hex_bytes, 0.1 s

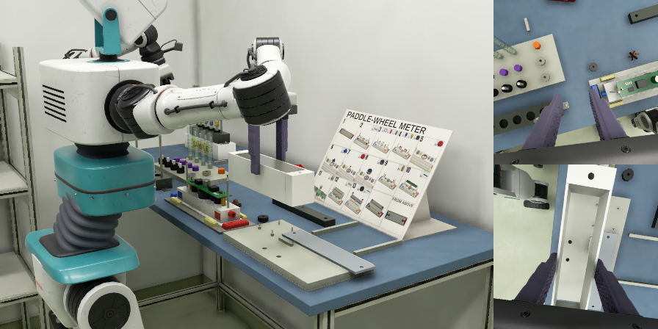R 47 337 1333, 1 100 -1, 85 0 52, 58. L -221 300 1832, 30 94 13, 40 0 -92, 44. Base. Camera 550, 0 24 97, 100 1 0

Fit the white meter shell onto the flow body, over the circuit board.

9268117FA8008008009E0800800800800800800A8B800800800
